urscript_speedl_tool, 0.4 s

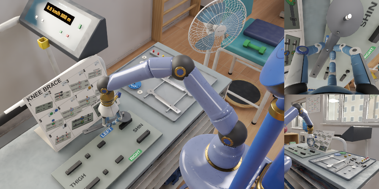R -142 1055 827, 0 100 0, 54 0 -84, 19, tips 0 -28 147, 13 7 143, -7 8 144. Base. Camera 1138, 1 72 69, 100 -1 0

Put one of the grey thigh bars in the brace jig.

speedl(in_tool([-0.132, 0.031, 0.006, 0.00, 0.00, -0.41]), a=5)
rq_move(248)
set_thumb([0.000, 0.000, 0.000])
set_index([0.000, 0.000, 0.000])
set_middle([0.000, 0.000, 0.000])
set_base([0.000, 0.000, 0.000])
